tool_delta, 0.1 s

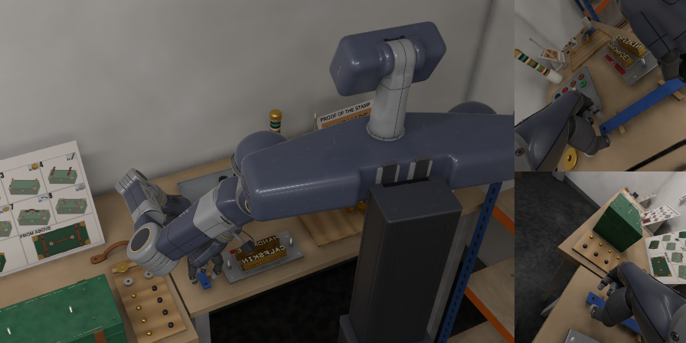R -129 1308 1064, 0 100 0, -92 0 -40, 18, tips 15 23 124, 15 70 125, 7 43 74, -10 40 66, -21 39 60. L -203 1308 1228, -1 100 0, -91 0 -41, 20, tips 15 -23 124, 15 -71 125, 6 -43 75, -10 -40 67, -22 -39 60. Base. Camera 2147, 0 66 75, 100 0 0

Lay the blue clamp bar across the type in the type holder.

R500500510500500500501t500499500i500501500m500500500r500500500l500500500 L500500510500500500501t500500500i500500500m500500500r500500500l500500499 B500500500
